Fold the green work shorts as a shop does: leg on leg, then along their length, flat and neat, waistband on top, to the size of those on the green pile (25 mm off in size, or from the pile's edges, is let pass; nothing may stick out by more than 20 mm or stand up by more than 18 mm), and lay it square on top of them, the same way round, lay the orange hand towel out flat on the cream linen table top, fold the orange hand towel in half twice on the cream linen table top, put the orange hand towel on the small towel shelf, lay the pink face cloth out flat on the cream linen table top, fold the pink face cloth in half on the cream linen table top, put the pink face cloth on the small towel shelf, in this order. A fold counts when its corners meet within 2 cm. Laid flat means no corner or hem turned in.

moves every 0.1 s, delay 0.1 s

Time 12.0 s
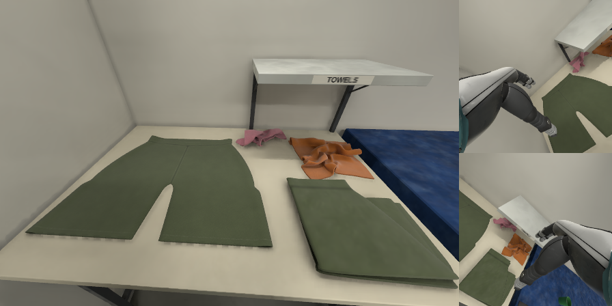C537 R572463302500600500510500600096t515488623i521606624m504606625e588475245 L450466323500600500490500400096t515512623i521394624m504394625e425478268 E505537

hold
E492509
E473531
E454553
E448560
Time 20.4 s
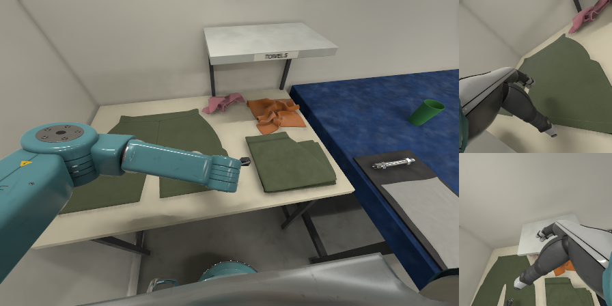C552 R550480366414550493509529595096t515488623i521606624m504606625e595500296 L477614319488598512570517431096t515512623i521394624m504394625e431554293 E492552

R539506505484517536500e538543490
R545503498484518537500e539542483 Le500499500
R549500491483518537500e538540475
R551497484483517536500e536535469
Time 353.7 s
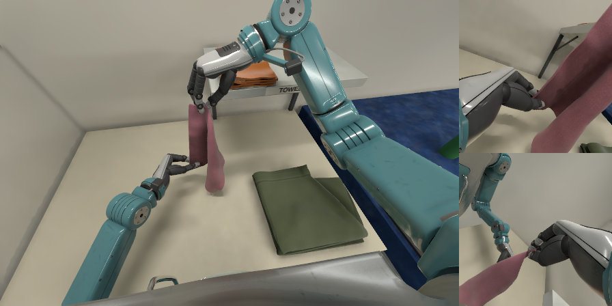C552 R489553326464593489412462473000t514544623i522555625m504550623e568564307 L473607324582541541545500410000t515461626i522449626m504449626e421607216 E492552

R516502498498502505500 L483484492500509502500
R516503498498502505500 L482482492500509502500
R515505498499502504500 L483481493499508502500
R515507497499502504500 L484481493499507502500
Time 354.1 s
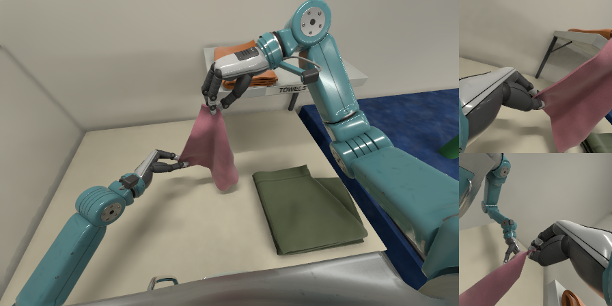C552 R496554325457590489414456476000t514544623i522555625m504550623e575569303 L466600321585544530533501406000t515461626i522449626m504449626e404600219 E492552

R514509496498502504500 L486481493499507502500
R512510495498502504500 L487481493500506502500
R510510495499502504500 L489483494500505502500
R507509496 L491486496500504501500
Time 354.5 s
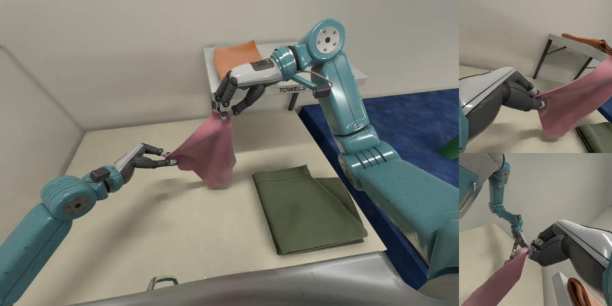C552 R501558323451587489416450480000t514544623i522555625m504550623e581575298 L459592317586547521524500403000t515461626i522449626m504449626e391591221 E492552

R505507498499501502500 L494490497499503501500
L497495498
hold
hold
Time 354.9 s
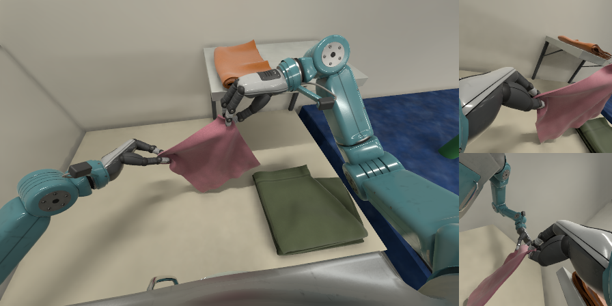C552 R504560322448585489417447482000t514544623i522555625m504550623e583578295 L457588316586548517520500402000t515461626i522449626m504449626e386585222 E492552

hold
hold
hold
hold
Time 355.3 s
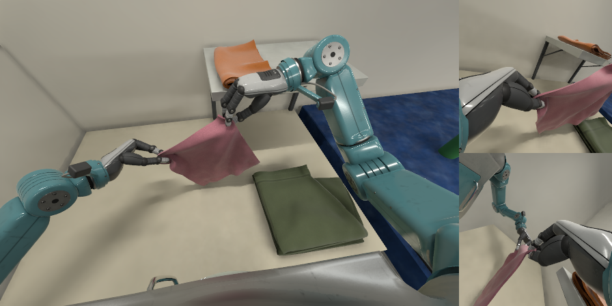C552 R504560322448585488417447482000t514544623i522555625m504550623e583578295 L457588316586548517520500402000t515461626i522449626m504449626e386585222 E492552

hold
hold
hold
hold
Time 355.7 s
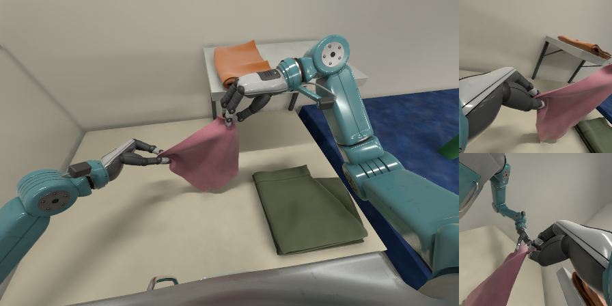C552 R503560322448585488417447482000t514544623i522555625m504550623e583578295 L457588316586548517520500402000t515461626i522449626m504449626e386586222 E492552

hold
hold
hold
hold
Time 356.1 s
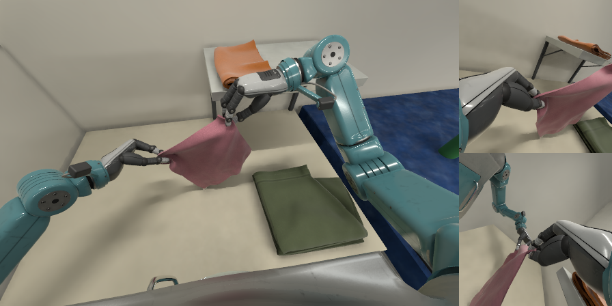C552 R503560322448585488417447482000t514544623i522555625m504550623e583578295 L457588316586548517520500402000t515461626i522449626m504449626e386586222 E492552

hold
hold
hold
hold
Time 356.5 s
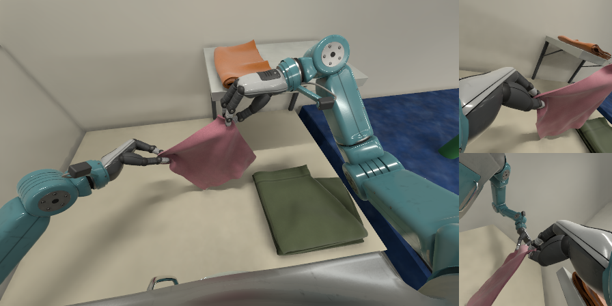C552 R503560322448585488417447482000t514544623i522555625m504550623e583578295 L457588316586548517520500402000t515461626i522449626m504449626e386586222 E492552

hold
hold
hold
hold
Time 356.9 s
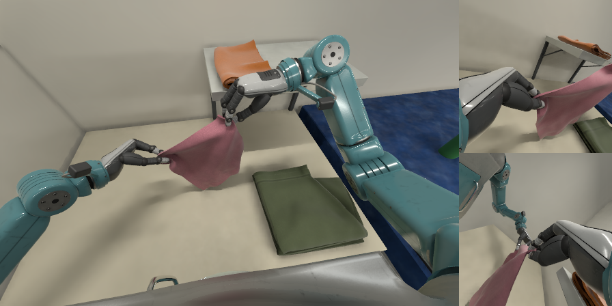C552 R503560322448585488417447482000t514544623i522555625m504550623e583578295 L457588316586548517520500402000t515461626i522449626m504449626e386586222 E492552

hold
hold
hold
hold
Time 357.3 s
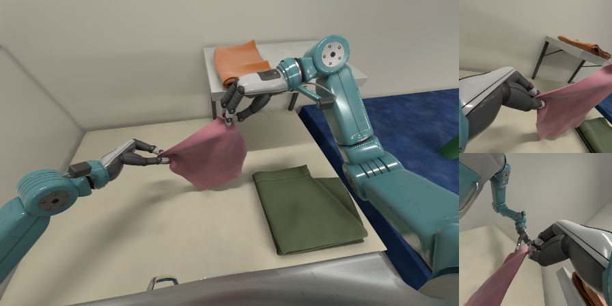C552 R503560322448585488417447482000t514544623i522555625m504550623e583578295 L457588316586548517520500402000t515461626i522449626m504449626e386586222 E492552

hold
hold
hold
hold
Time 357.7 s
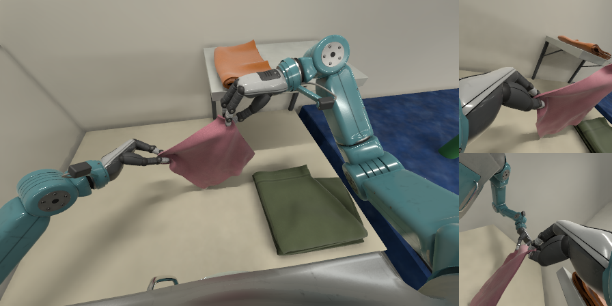C552 R503560322448585488417447482000t514544623i522555625m504550623e583578295 L457588316586548517520500402000t515461626i522449626m504449626e386586222 E492552

hold
hold
hold
hold
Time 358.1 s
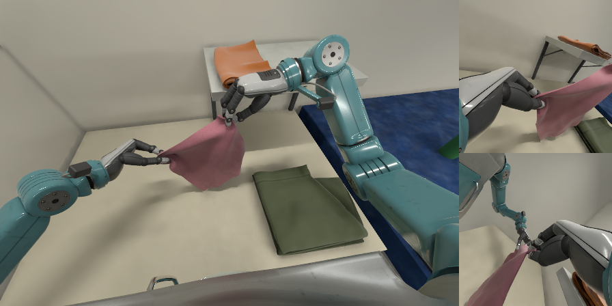C552 R503560322448585488417447482000t514544623i522555625m504550623e583578295 L457588316586548517520500402000t515461626i522449626m504449626e386586222 E492552

hold
hold
hold
hold
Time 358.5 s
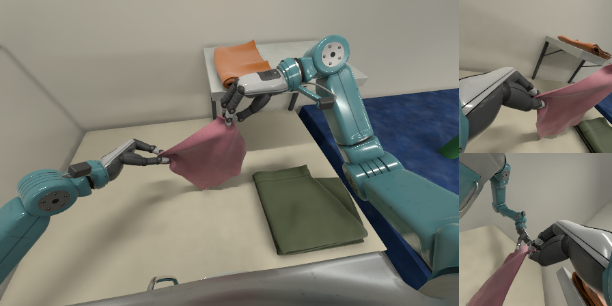C552 R503560322448585488417447482000t514544623i522555625m504550623e583578295 L457588316586548517520500402000t515461626i522449626m504449626e386586222 E492552

R501503498 L499497499500501500500
R502507497500501501500 L498493497500503501500
R504511495500501503500 L497488495500504502500
R505514493500501504500 L496485493500505503500
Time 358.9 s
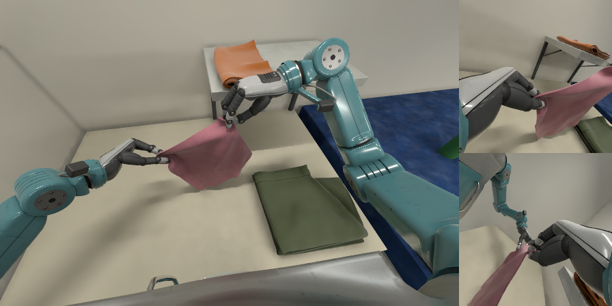C552 R504562322448585489417447482000t514544623i522555625m504550623e584579294 L456586315586549516518500402000t515461626i522449626m504449626e385584222 E492552

R505516492499502504500 L496484492500506503500
R505517493499502503500 L496483492500507503500
R505517493499502503500 L496483492500507503500
R505516493499502503500 L496484492499506503500
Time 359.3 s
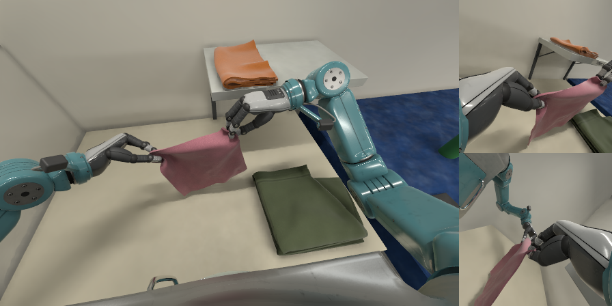C552 R506568319443582489420442485000t514544623i522555625m504550623e587586287 L455580312585553509510501400000t515461626i522449626m504449626e379577224 E492552

R504513494499501503500 L497487494499505502500
R503508496 L498491496500503501500
R501504498500500501500
hold
